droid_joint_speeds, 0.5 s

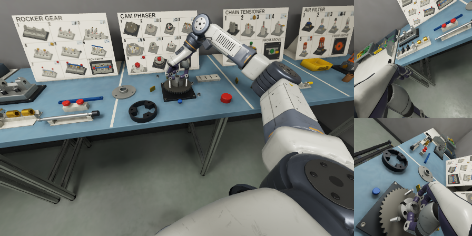R joints 85 54 -66 71 111 -87 -54, 603 -326 62, 1 0 -100, 29 96 0, 12, tips 18 28 107, 17 64 108, 6 46 63, -10 43 56, -22 41 51. L joints 89 92 -50 123 92 -91 32, 400 400 164, 0 0 -100, -100 0 0, 96, tips 15 12 123, 21 -106 124, 4 -106 125, -13 -107 122, -28 -104 102. Torso joints 491. Base. Head -31 46. Camera 120 -41 384, 60 -35 -72, -51 -86 0

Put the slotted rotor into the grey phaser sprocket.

[-0.01, 0.00, 0.00, 0.01, 0.00, 0.01, 0.00, 0.89, -0.003, -0.028, 0.012, -0.005, 0.027, 0.014, 0.000, 0.000, 0.000, 0.000, 0.000, 0.000, 0.000, 0.000, 0.000, 0.00, 0.00, 0.00, 0.00, 0.00, 0.00, 0.00, 0.00, 0.000, 0.000, 0.000, 0.000, 0.000, 0.000, 0.000, 0.000, 0.000, 0.000, 0.000, 0.000, 0.000, 0.000, 0.000, 0.000, 0.000, 0.000, 0.000, 0.00, 0.00]
